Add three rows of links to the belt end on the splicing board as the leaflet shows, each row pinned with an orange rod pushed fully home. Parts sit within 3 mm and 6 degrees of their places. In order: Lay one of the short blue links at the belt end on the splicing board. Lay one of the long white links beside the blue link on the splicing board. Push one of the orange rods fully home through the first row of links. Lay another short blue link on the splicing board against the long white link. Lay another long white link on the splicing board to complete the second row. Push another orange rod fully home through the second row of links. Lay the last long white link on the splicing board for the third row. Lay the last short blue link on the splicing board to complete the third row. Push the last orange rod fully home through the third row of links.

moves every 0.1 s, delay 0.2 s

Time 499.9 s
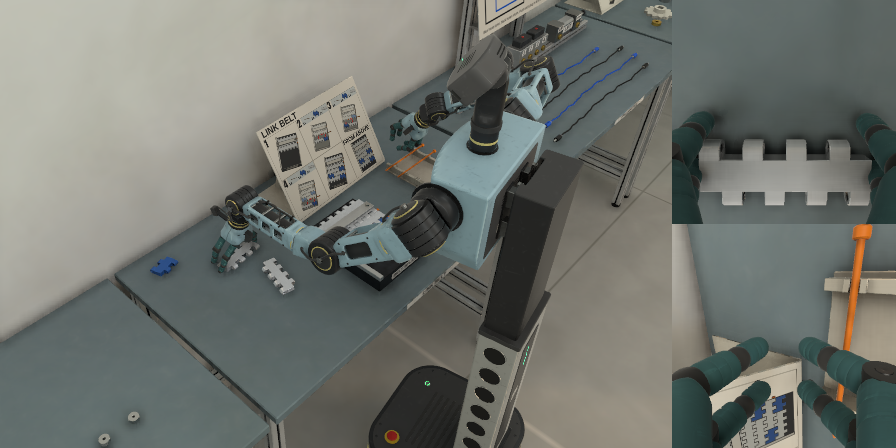C542 R552813696458582539559557444020t519482631i519518631m481518631r481482631e641733657 L427830584477596516556500583093t519556633i519447634m481431629r481571628e499773527

Lm500549505r500453506
Lt500521495i500465496m500512502r500485503
Lm500514502r500482503
Lm500517502r500480503
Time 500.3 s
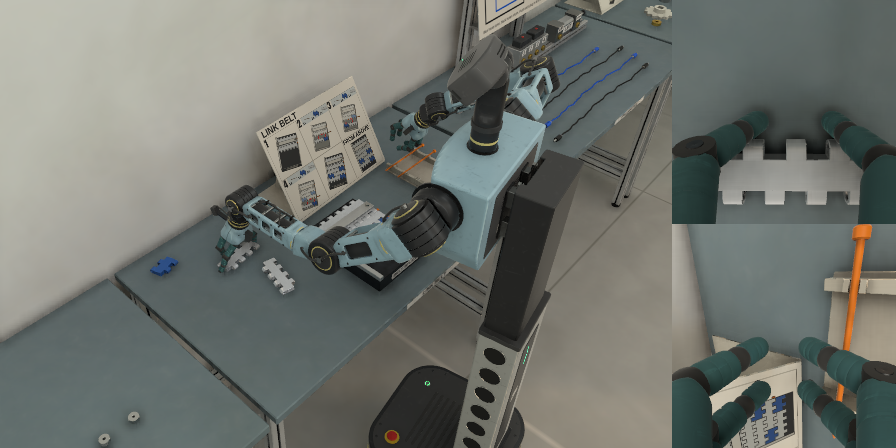C542 R552813696458582539559557444020t519482631i519518631m481518631r481482631e641733657 L427829584477596516556500583037t519535636i519481635m481432629r481571628e499773527

Lm500520503r500478504
Li500494498m500523504r500476505
Lm500525505r500474505
L501495498m500528506r500472506
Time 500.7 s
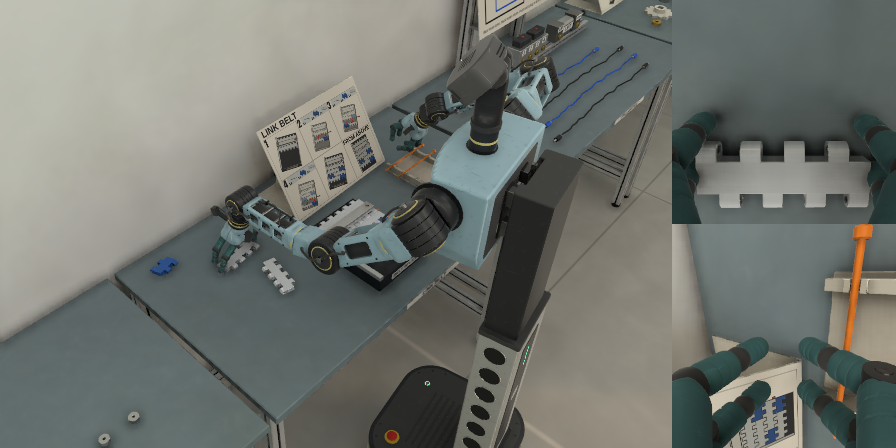C542 R552813696458582539559557444020t519482631i519518631m481518631r481482631e641733657 L427830584477596516556500583098t519557631i519443632m481430626r481569626e499773527

L502488498m500530507r500469506
L504476496m500532507r500467506
L509463493m500535507r500465506
L512455491m500537507r500463506
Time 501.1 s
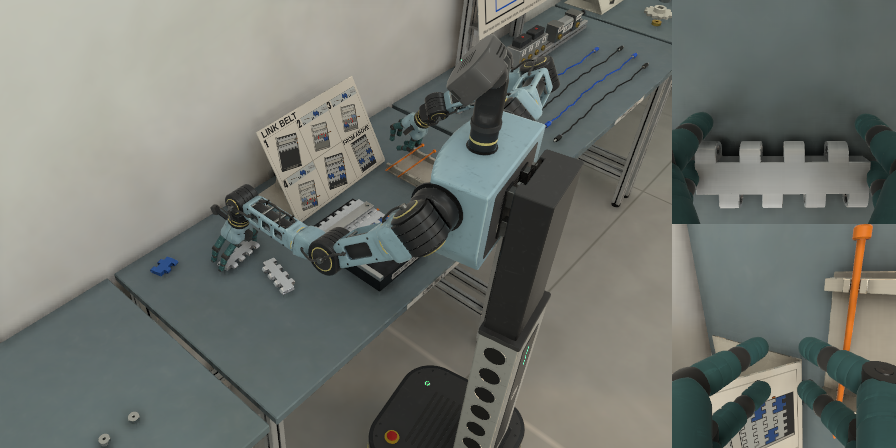C542 R552813696458582539559557444020t519482631i519518631m481518631r481482631e641733657 L428828584477596516556500583099t519558631i519442631m481430626r481569627e499774527

L513454490m500539507r500461507
L512461491m500542507r500458507
L509470493m500544506r500456506
L506481495m500546506r500454506
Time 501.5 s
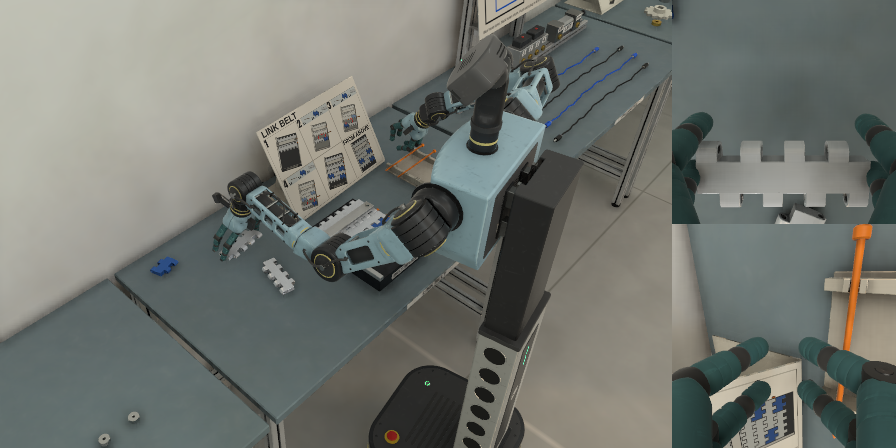C542 R552813696458582539559557444020t519482631i519518631m481518631r481482631e641733657 L431815582477596516556500583100t519558631i519442631m481431627r481569627e501777524

Lm500548505r500452505
L502495498m500550505r500449505
Lm500552504r500447504
Lm500554503r500445503
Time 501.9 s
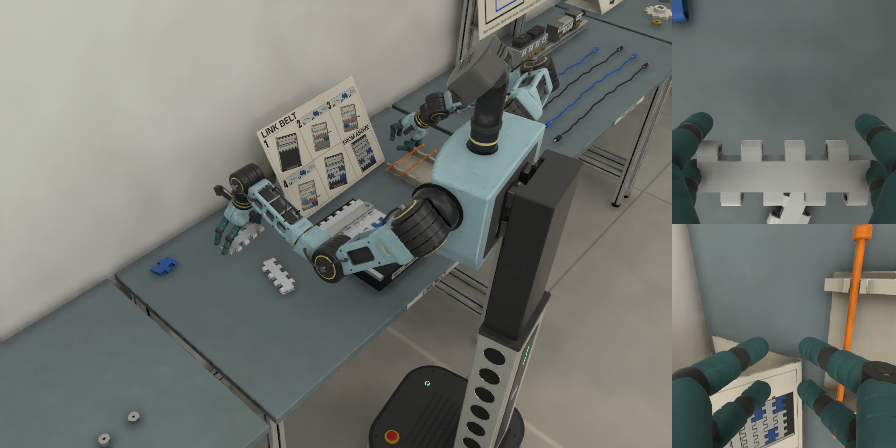C542 R552813696458582539559557444020t519482631i519518631m481518631r481482631e641733657 L433809581477596516556500583100t519558631i519442631m481431627r481569627e501777524

Lm500555503
hold
B496500500
B484500500
B468500500
